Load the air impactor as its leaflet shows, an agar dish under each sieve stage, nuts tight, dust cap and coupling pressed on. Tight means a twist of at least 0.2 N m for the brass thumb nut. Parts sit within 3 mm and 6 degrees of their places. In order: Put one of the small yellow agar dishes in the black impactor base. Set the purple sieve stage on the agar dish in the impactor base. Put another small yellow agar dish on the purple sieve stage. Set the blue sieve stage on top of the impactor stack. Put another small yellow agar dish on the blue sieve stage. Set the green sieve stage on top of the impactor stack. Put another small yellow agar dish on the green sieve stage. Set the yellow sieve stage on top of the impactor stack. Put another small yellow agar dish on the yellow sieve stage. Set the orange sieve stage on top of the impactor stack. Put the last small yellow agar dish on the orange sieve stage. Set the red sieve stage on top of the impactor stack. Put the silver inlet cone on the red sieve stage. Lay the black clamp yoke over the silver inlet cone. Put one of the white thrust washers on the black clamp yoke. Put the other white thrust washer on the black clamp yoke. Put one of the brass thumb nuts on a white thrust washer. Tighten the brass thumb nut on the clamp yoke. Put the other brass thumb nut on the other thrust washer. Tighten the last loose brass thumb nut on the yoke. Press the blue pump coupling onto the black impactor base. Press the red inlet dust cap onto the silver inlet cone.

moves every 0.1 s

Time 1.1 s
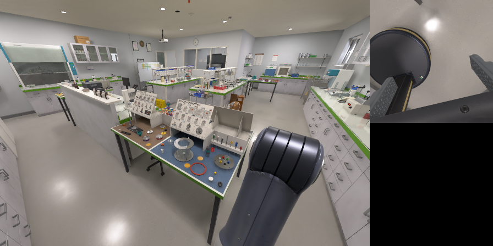C527 R592647345500600500591500541110e546537296 E476527

hold
E508510
E528534
E552563
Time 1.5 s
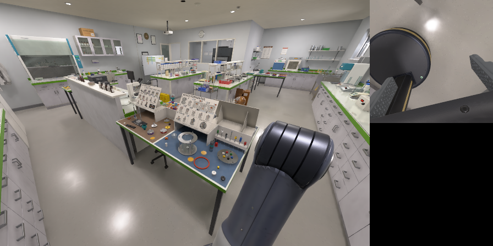C531 R599646340500600500594500535110e550536294 E479531

E566580
E563576
E542551
hold
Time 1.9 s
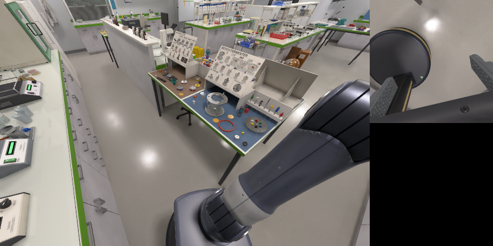C548 R623640317500600500599500512110e565530284 E493548

hold
hold
hold
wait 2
R499488500
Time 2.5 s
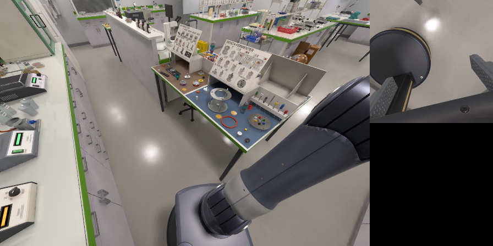C549 R624640315500600500599500510110e565530283 E494549

R499478500
R499476500
R500481499
R500488499
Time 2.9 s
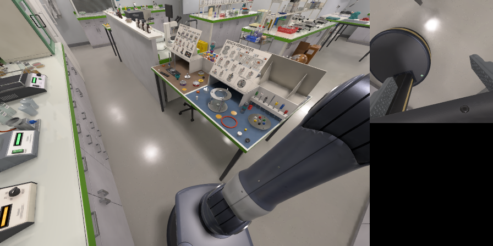C549 R624631315500600500599500510110e561528281 E494549

R500496500
hold
hold
hold
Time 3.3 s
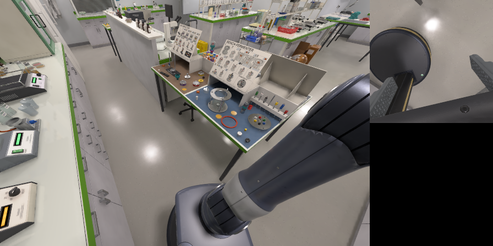C549 R624630315500600500599500510110e560528281 E494549

B503503495
B508508487
B515513478
B521518469
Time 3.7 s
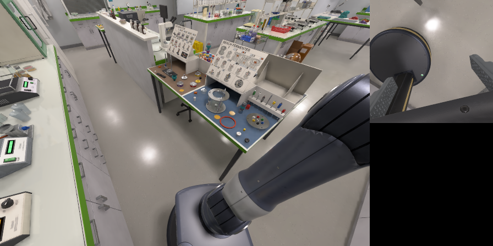C549 R624630315500600500599500510110e561528280 E494549

B527523461
B532527454
B538531445
B541534439
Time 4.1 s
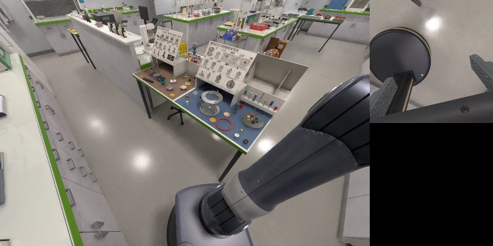C549 R624630315500600500599500510110e562528280 E494549

B546538432
B550540428
B552541426
B555543421
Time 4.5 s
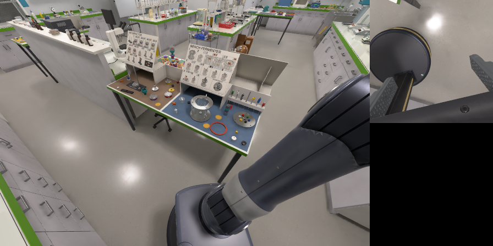C549 R624630315500600500599500510110e562528279 E494549

B555544421
B556544420
B556544420
B554543422
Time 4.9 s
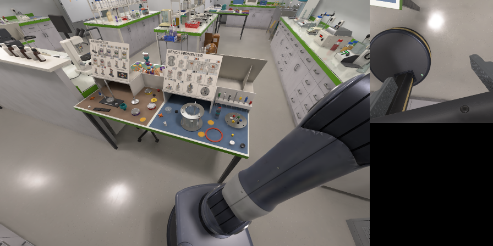C549 R624630315500600500599500510110e561528281 E494549

B552542424
B550540428
B546537433
R501500500 B542534439
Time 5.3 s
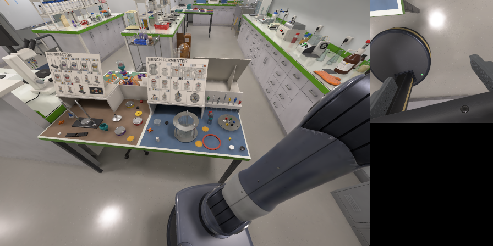C549 R624630315500600500599500510110e562528279 E494549

B538531444
B532527453
B527523461
B521518469
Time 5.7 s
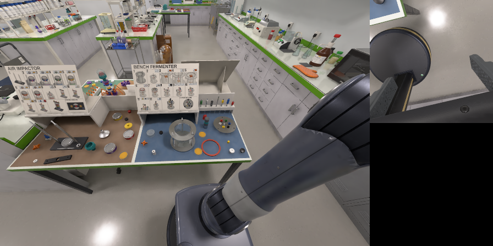C549 R624630315500600500599500510110e562528280 E494549

B515513478
B509508487
hold
hold
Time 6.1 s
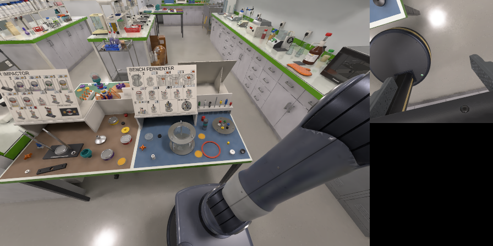C549 R624630315500600500599500510110e561528280 E494549

R492503505500495500500
R481506513500490500500
R473508519500486500500
R469509521500483500500
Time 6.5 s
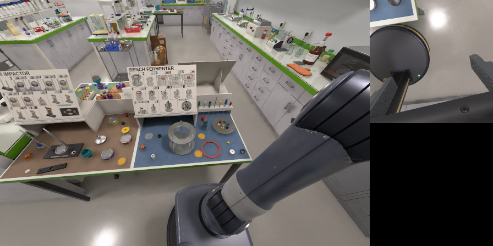C549 R616633321500600500596500526110e558527282 E494549

R467511523500481500500
R466512524500481500500
R466512525501482500500
R465512525501482501500
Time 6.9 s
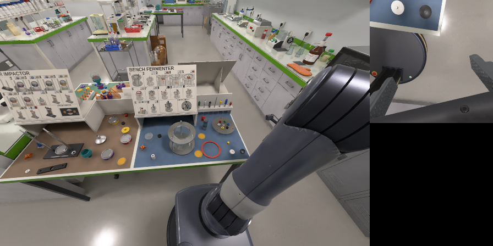C549 R603637330501600500587500549110e554527285 E494549

R466511524500482501500
R467510524500481500460
R467510523500481500460
R468510523501482501463
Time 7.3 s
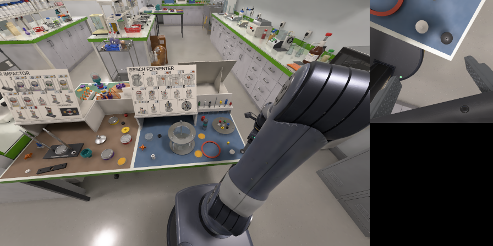C549 R587643342501600499567500574091e551527290 E494549

R468510524501482501500
R467509525500481500500
R467510525500481500500
R468511525501482501500
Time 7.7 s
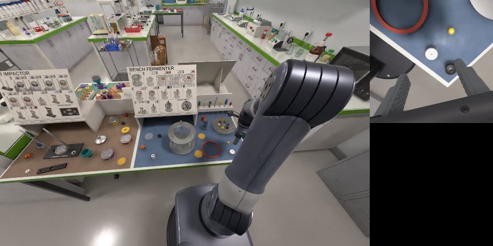C549 R572647353501600500544500590068e549529297 E494549

R468511525501482501500
R467510524500481501500
R467509524500481500500
R467509524501482500500
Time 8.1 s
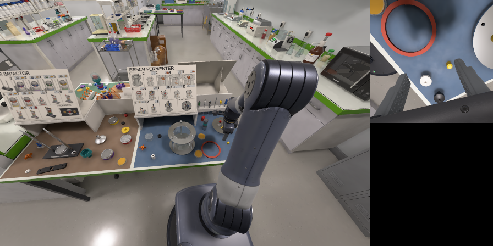C549 R558652364501600500517500599068e545532305 E494549

R467509525501482501500
R466510524500481501500
R467510523500482500500
R468511522501482500500
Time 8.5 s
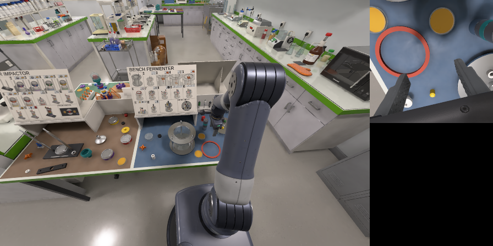C549 R544656374501600500489500599068e540537315 E494549

R472511519501482501500
R476513516500481501500
R479519515500482500500
R482524513500484500500
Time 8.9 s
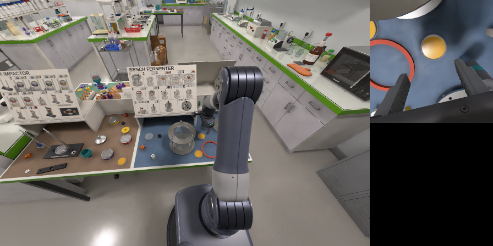C549 R533664382500600499462501593068e535542323 E494549

R488523508501487501500
R495517503501491501500
R499509499500495500500
hold
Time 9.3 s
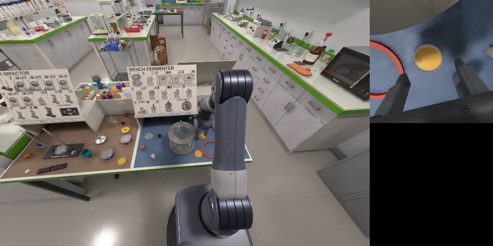C549 R531670383500600499452501588068e533547328 E494549

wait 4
R501499499
hold
hold
hold
R501510497
R502520496
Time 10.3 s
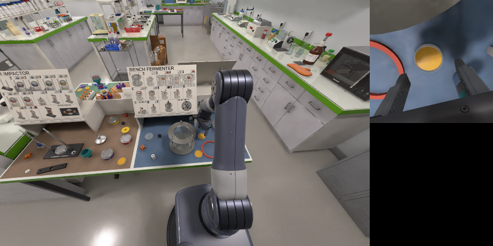C549 R531672383500600500452500588068e533548329 E494549

R502523496
R501521498501500500500
R501518499
R500514499
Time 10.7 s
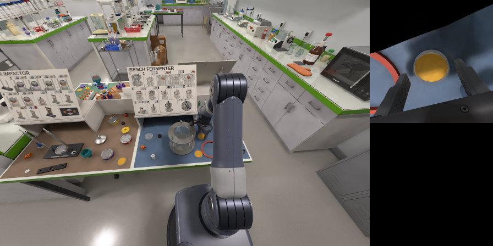C549 R532681382500600500452500588068e533553334 E494549

R500507499
hold
hold
R501499500500500500482
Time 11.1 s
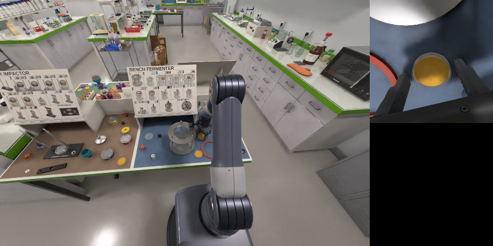C549 R531683382500600500452500588068e533554335 E494549

hold
hold
R500499499
R500497499
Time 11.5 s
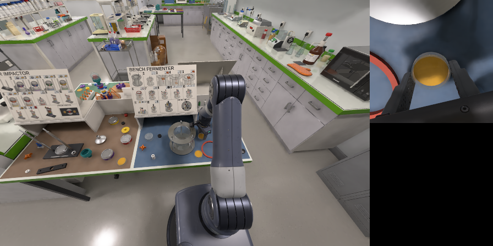C549 R532683382500600500452500588053e533554335 E494549

R500488499
R500478499
R500474498
R500477498
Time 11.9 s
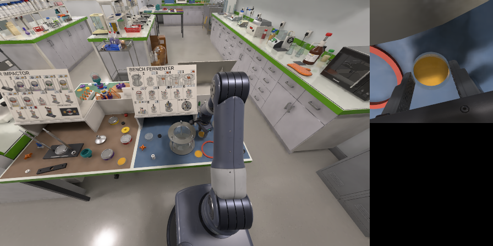C549 R531676382500600500452500588053e533549331 E494549

R501486499
R501495499
hold
hold
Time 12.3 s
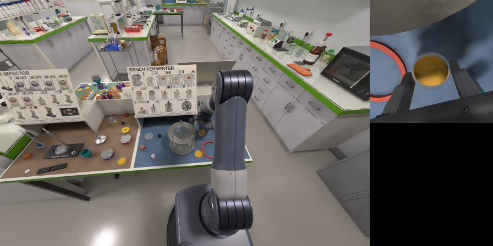C549 R532672382500600500452500588053e533547329 E494549

R500488499
R500474499
R500461498
R500453499
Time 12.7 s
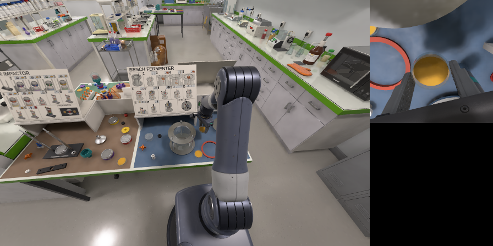C549 R531660381500600500452500588053e533542323 E494549

R499449499
R499449499
R501450499
R502455499
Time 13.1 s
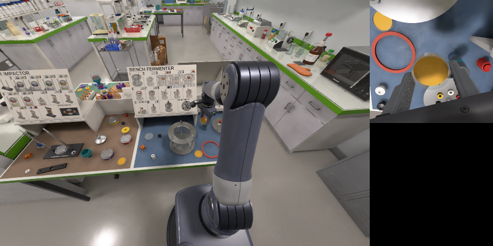C549 R531638381500600500452500588053e534534311 E494549

R502465500
R501477501
R500488501
R500496500
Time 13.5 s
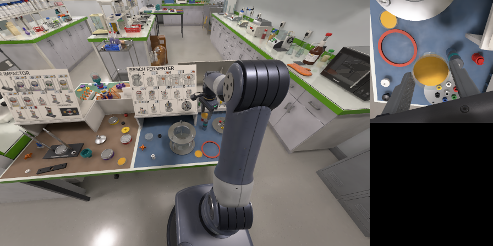C549 R531629382500600500452500588053e534532307 E494549

hold
hold
B501502499
B501507499
B500513499
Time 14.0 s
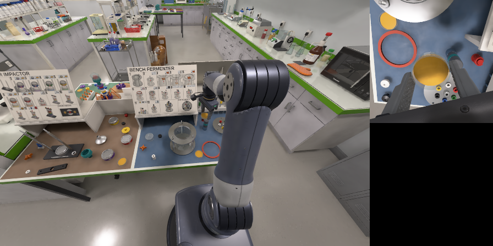C549 R531629382500600500452500588053e534532306 E494549

B500520499
B501527499
B501534499
B501540498
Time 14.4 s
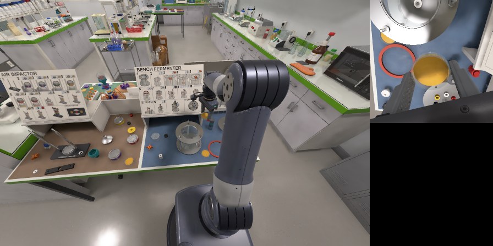C549 R531629382500600500452500588053e536532307 E494549

B501544498
B501550498
B501556498
B502559497
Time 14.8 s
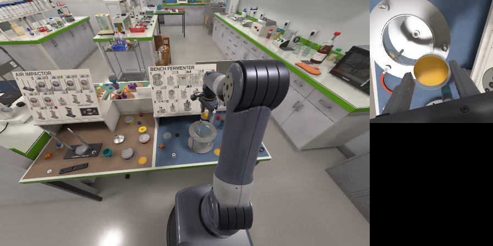C549 R531629382500600500452500588053e537532307 E494549

B502563497
B502567497
B501569497
B502571497
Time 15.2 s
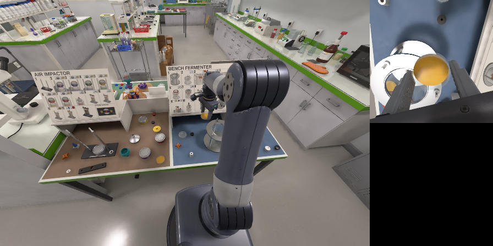C549 R532629382500600500452500588053e538532307 E494549

B502571497
B502572497
B502572497
B502572497
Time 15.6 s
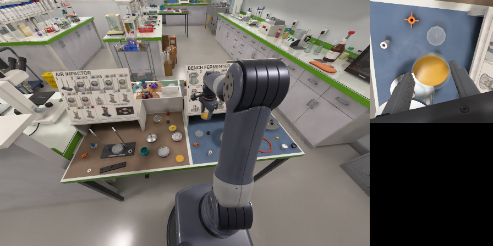C549 R532629382500600500452500588053e538532307 E494549

B502570497
B501568497
B501564497
B502561498
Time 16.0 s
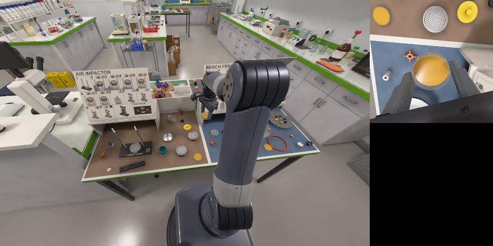C549 R532629382500600500452500588053e537532307 E494549

B502557498
B501554498
B501549498
B501542498
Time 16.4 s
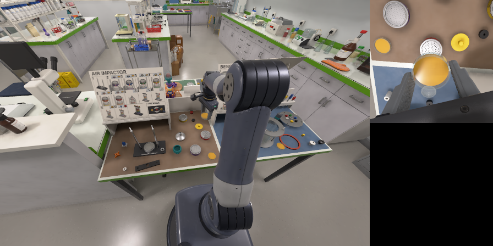C549 R532629382500600500452500588053e537532307 E494549

B501535498
B501530498
B501524499
B500517500
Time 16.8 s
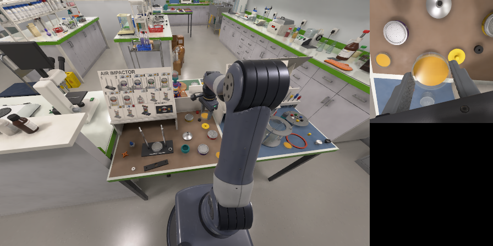C549 R532629382500600500452500588053e535532307 E494549

B500510500
hold
hold
hold
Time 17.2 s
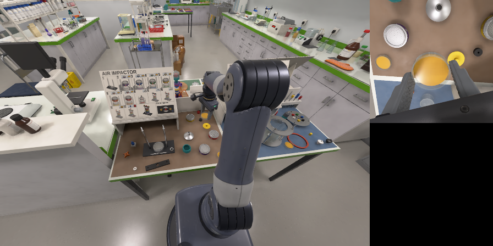C549 R531629382500600500452500588053e534532307 E494549

hold
R489496495500505500500
R476492490500510500500
R465489487500514500500
